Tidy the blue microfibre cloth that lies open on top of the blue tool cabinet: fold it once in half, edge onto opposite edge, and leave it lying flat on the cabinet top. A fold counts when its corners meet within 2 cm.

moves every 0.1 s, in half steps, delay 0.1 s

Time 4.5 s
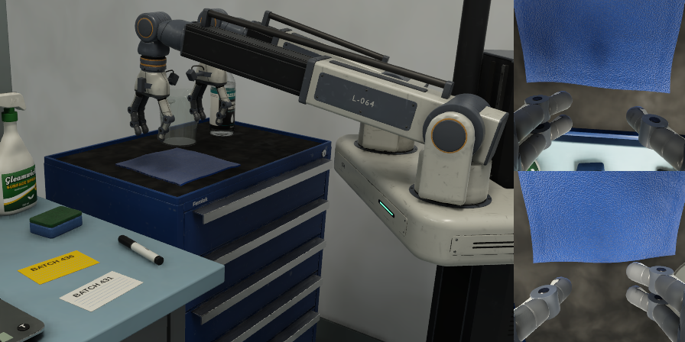C517 R473590656498600501421498561048t500467646i512532647m488532647e496535647 L441590616497600506579506439047t500532645i512468647m488468647e465534600

hold
R503496497
R503496497
hold
R500502497 L500502500
R493526501500502500500 L498526510500502503500
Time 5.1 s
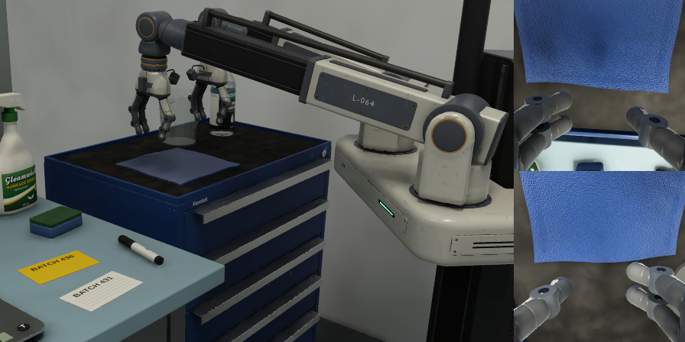C517 R473589656498600501421498561048t500467646i512532647m488532647e497535647 L442589616497600506579506439047t500532645i512468647m488468647e465534600

R484554503 L495554519
R480578504500502500500 L494578525500502503500
R481588502500502500500 L495588522499502506500
R488578502 L497578515
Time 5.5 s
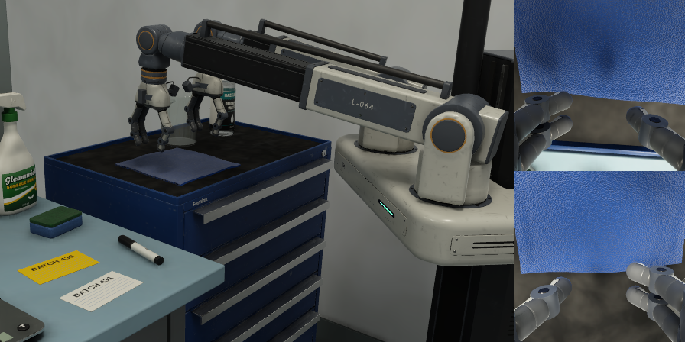C517 R470602657499600501422498562048t500467646i512532647m488532647e493547647 L440602620495600505578507438047t500532645i512468647m488468647e465546604

R494560502 L502560509
R498540501 L503538503
R502524499 L503524500500500500500
R506508495 L505510496499500498500
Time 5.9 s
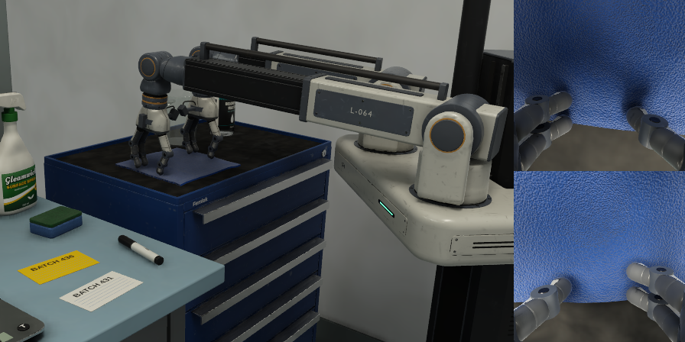C517 R468614657499600501422498563048t500467646i512532647m488532647e492554648 L440613622494600505578508437047t500532645i512468647m488468647e465554606

R509504492 L508512494497500497500t500501501
R516504487 L514512489495500494500
R522504482 L519510485494500492500t500505502
R519504482t500496501 L520510484
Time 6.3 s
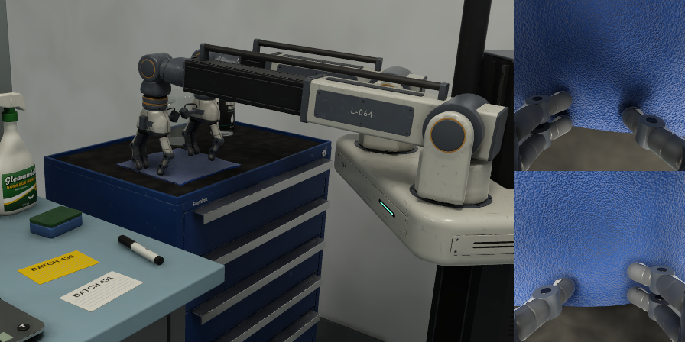C517 R470614656498600501422498563046t500470645i512532647m488532647e495554646 L442613621497600502578504437042t500527644i512468647m488468647e465554606

R514504486 L516510485t500508502
R508504491t500495501 Lt500508502
Lt500509502
Rt500494501i500499500m500499500 Lt500509502
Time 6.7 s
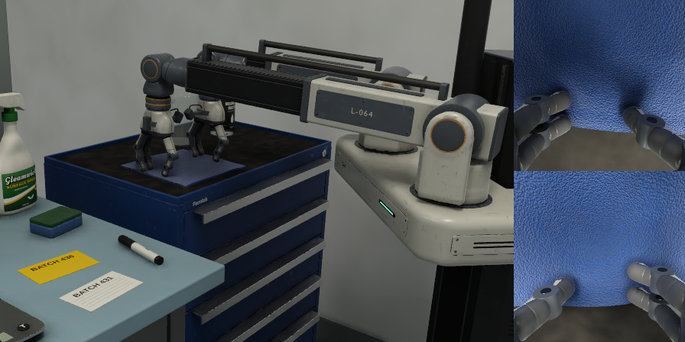C517 R473614654498600501422498563046t500469645i512532647m488532647e497554644 L444613619498600501578502437045t500530645i512468647m488467647e466554605

Lt500509502
Rt500502501i500495500m500495500 Lt500499502i500506500m500506500
Rt500504501 L503504495t500496501
Rt500504500i500495500m500495500 L502500496t500495500
Rt500505500i500495500m500495500 Lt500494500i500505500m500505500
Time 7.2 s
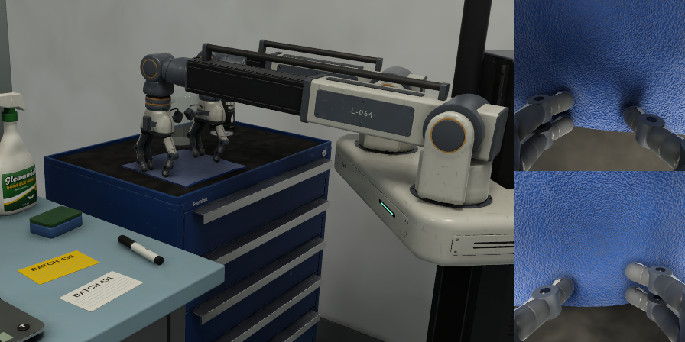C517 R473614653499600501422498563042t500470646i512529647m488529647e497554644 L444613619499600501578501437039t500528646i512472647m488472647e466554605

Rt500505500i500495500m500495500 Lt500494500i500505500m500505500
Rt500505500i500495500m500495500 L502500499t500495500i500505500m500505500
R502504499t500505500i500495500m500495500 Lt500494500i500505500m500505500
Rt500505500i500495500m500495500 Lt500494500i500505500m500505500
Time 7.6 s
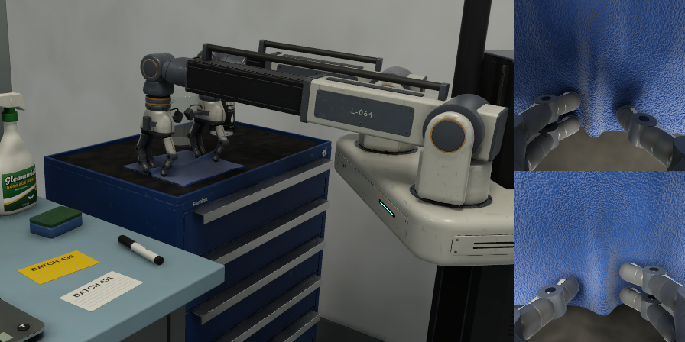C517 R473614653499600501422498563033t500474645i512524647m488524647e497554644 L444613619498600501578502437028t500522646i512477647m488477647e466554605

Ri500495500m500495500 Lt500495500i500505500m500505500
Rt500504500i500495500m500495500 Lt500495500i500505500m500505500
Rt500504500i500495500m500495500 Lt500495500i500505500m500505500
Rt500504500i500495500m500496500 Lt500495500i500505500m500505500
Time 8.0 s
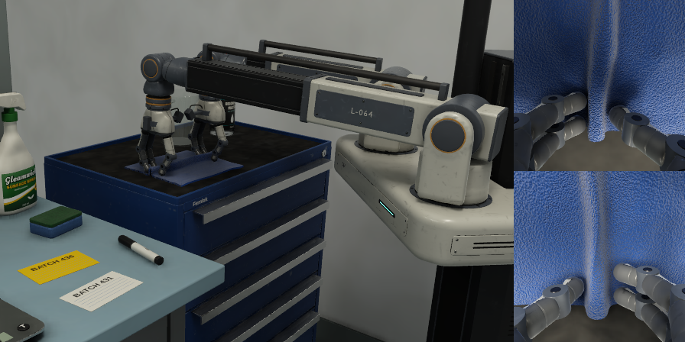C517 R473614653499600501422498563023t500479645i512519646m488519646e497554644 L444613619498600501578502437016t500516646i512482647m488482647e467554605

Rt500504500i500495500m500496500 Lt500495500i500505500m500505500
Rt500504500i500496500m500496500 Lt500495500i500505500m500505500
Ri500496500m500496500 Lt500495500i500505500m500505500
Rt500503501i500496501m500496501 Lt500495500i500505500m500505500
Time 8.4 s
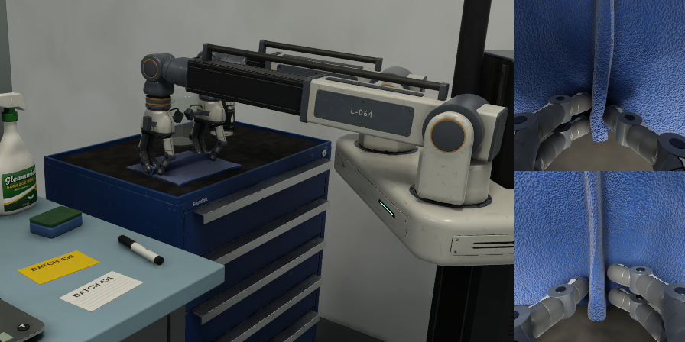C517 R473614654499600501422498563013t500484645i512514646m488514646e497554644 L444613619498600501578502437005t500510646i512488647m488488647e467554605

Rt500503501i500496501m500496501 Lt500495500i500506500m500505500
Rt500504500i500496500m500496500 Lt500498500i500506500m500506500
R502502499t500505500i500494500m500495500 L500500497t500499499i500507499m500507499
R500494500501500502500t500505500m500495500 L499492498503500500500i500503499m500508499
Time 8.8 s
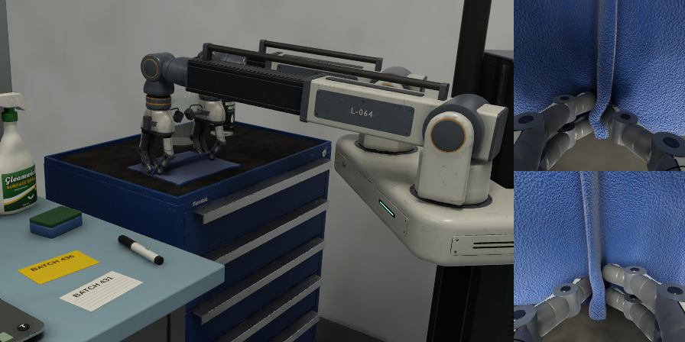C517 R473614654498600501422498563006t500487645i512510647m488510646e497554644 L444613619498600501578502437002t500509647i512490648m488490648e467553605

R498480501503500503500i500495500m500495500 L497478500504500502500m500508499
R491456502506500508500t500506500i500494500m500494500 L493454501505500506500t500491496i500508497m500506497
R484434503509500511500t500501499i500493499m500493499 L486434501509500511500t500482492i500514494m500511494
R468418502513498516500t500503499i500495499m500495499 L470420501513498516500t500475487i500519491m500517490
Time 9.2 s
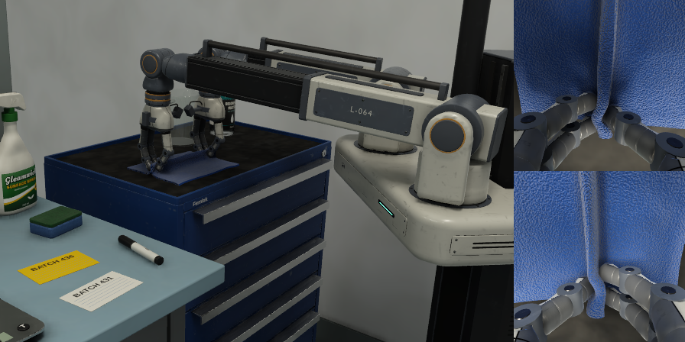C517 R471608654495600504422494563002t500488647i512507648m488508648e498549643 L443607619495600504578506437001t500511646i512492648m488493648e467547603

R452414501516498520500t500513494i500490495m500490495 L452412498516498520500i500519491
R430418500519498523500t500522490i500485492m500485492 L432418496519496523500
R420432500519496523500t500526487i500481490m500481490 L424432492520496525500
R429456501516496520500i500481490 L432454496516496523500
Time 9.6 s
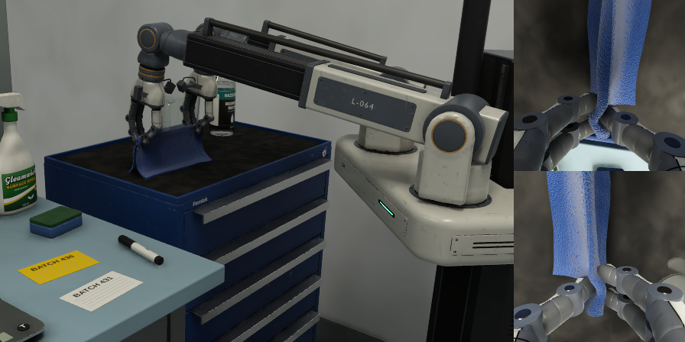C517 R460592655481597515424476560000t500489646i512505648m488506648e493538638 L431591619481597515577524440000t500508646i512492648m488493647e464535597

R444476504513498516500 L446474500515498521500
R454486506511498514500 L456484502514498520500
R452488508511498514500 L457488504515498519500
R449494513513498516500 L449492510516498520500
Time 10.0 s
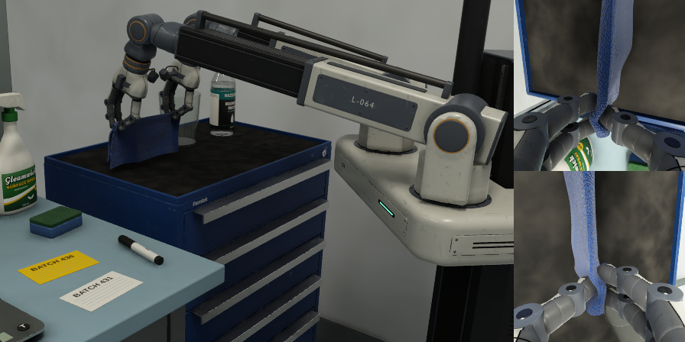C517 R447587656470593523426463556000t500490646i512506648m488506648e488536636 L420586620468591524573540445000t500508646i512492648m488492647e461535593

R448498519512498518500 L449498516518498522500
R461500519510500515500 L460500514514500520500
R477500513508500509500 L478500510510500515500
R492500506
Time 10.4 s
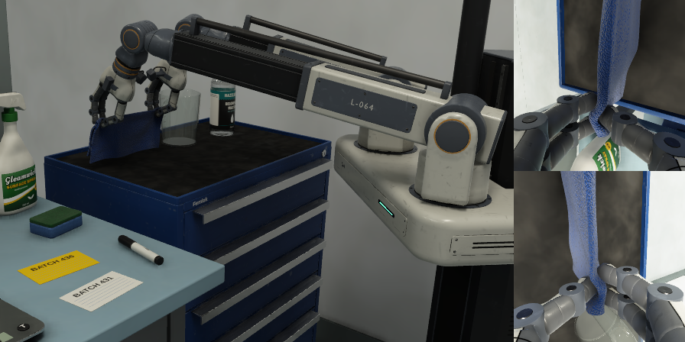C517 R437587659461587529430452552000t500490646i512506648m488506648e484539636 L410586623456584533567555450000t500508645i512492648m488492647e459539592

L500498500
R503498500
hold
Li500519490
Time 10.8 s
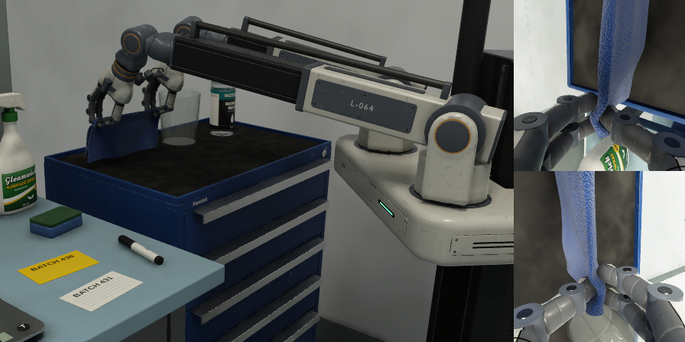C517 R436587660460587530430450552000t500490646i512506648m488506648e484539636 L409586624454582534566557451000t500508645i512492648m488492647e460540592

hold
hold
hold
hold
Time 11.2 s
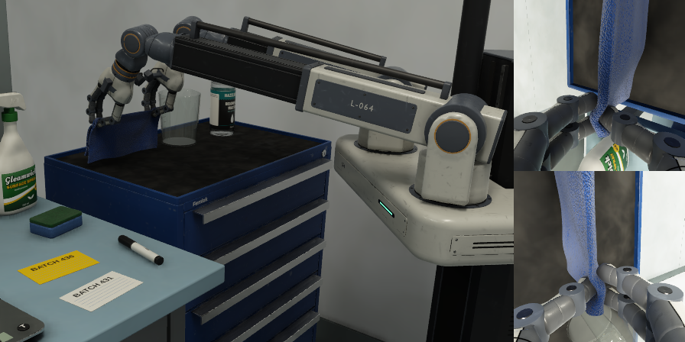C517 R436587660460587530430450552000t500490646i512506648m488506648e484539636 L409586624454582534566557451000t500508645i512492648m488492647e460540592

hold
hold
R513500494499500498500 L511500494499500498500
R525508490497500497500 L524508488497500497500
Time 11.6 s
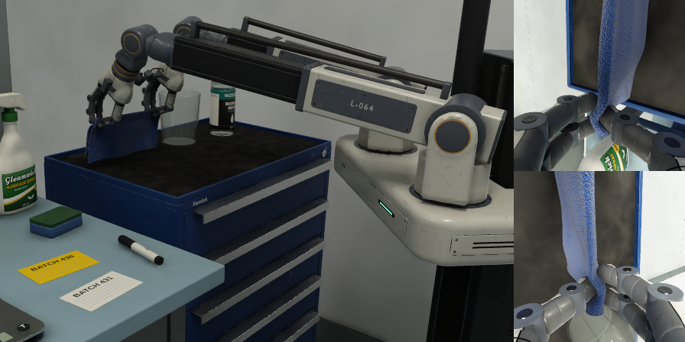C517 R437587660461587530430451552000t500490646i512506648m488506648e485539636 L410586624455582534566557451000t500508645i512492648m488492647e460540592

R540520483495500494500 L541520480495500494500
R552536476492500491500 L551536474494500492500
R559552468490500488500 L557552469492500491500
R561564464489500486500 L562564463491500489500
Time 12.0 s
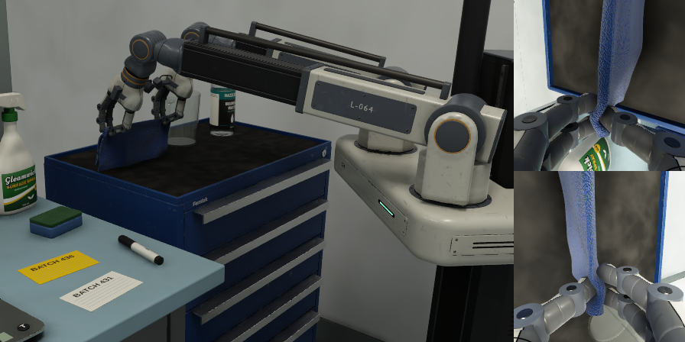C517 R446595655466590525428457554000t500490646i512506648m488506648e491544634 L419593619459586530569551449000t500508645i512492648m488492647e467544589

R561566458489500486500 L561566458490500488500
R560560457489500486500 L560562457492500486500
R554546459492500486500 L554546459493500488500
R546532465493500488500 L548530464492500491500
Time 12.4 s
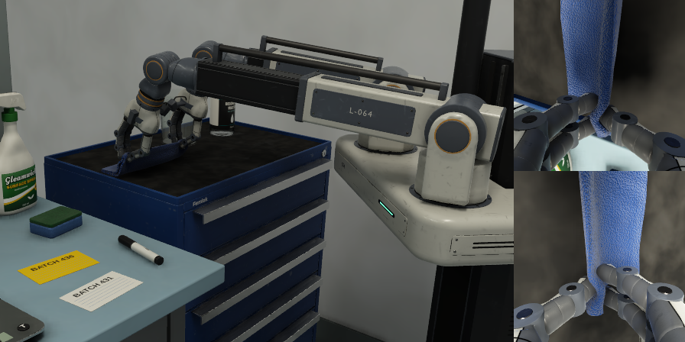C517 R458607647475595519424468557000t500490646i512506648m488506648e498552630 L431606611466591525573542446000t500508645i512492648m488492647e474553584

R537516473492500491500 L537516473494500492500
R526506481494500492500 L526506481495500494500
R514500492 L514500489
R505498496
